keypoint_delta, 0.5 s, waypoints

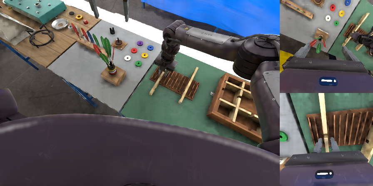R 142 615 423, 0 100 0, 86 0 -52, 28. L -111 295 471, 0 100 0, 99 0 -17, 110. Base. Camera 660, 0 91 42, 100 0 0

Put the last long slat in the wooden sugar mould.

R500515499499500501499500501 L500500500500500500500500500 B500500500
